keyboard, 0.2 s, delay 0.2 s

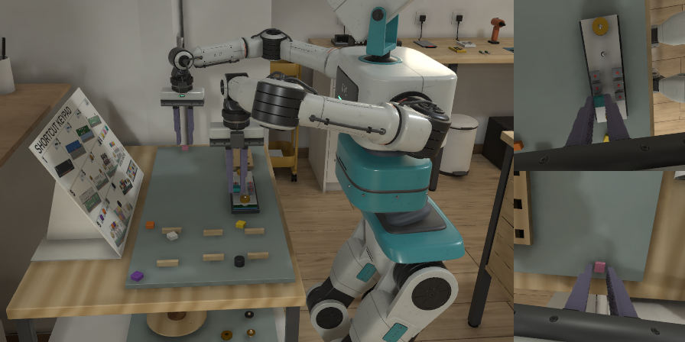R -222 610 1544, 0 100 0, -100 0 -2, 26. L -45 589 1175, 0 100 0, 100 0 8, 18. Base. Camera 653, 0 42 91, 100 -1 0

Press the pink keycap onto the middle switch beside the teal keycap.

R> f9 s1 L> f5 s1 x5
